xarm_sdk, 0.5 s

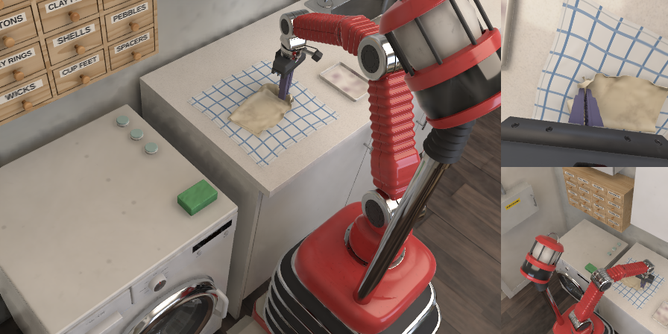R 561 -159 932, -1 0 -100, -19 98 0, 4. Camera -255 931 2120, 42 -50 -76, -69 -72 10
arm.set_servo_cartesian([560.8, -158.8, 931.6, 180.0, -0.6, -168.8])
arm.set_gripper_position(23)

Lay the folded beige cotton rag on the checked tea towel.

arm.set_servo_cartesian([562.1, -165.3, 948.3, 186.7, -0.5, -168.9])
arm.set_gripper_position(0)
